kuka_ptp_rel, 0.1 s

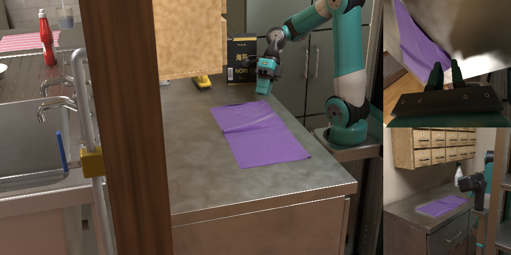R joints 70 2 131 -52 50 14, 455 -268 39, 40 40 -83, -57 -60 -56, 20. Torso joints 463. Camera 995 1170 690, -17 -87 -46, -97 22 -5

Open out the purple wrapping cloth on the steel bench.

PTP_REL {A1 -2.64, A2 -1.86, A3 -1.12, A4 3.12, A5 1.79, A6 -0.58}
GRIP(22.2)
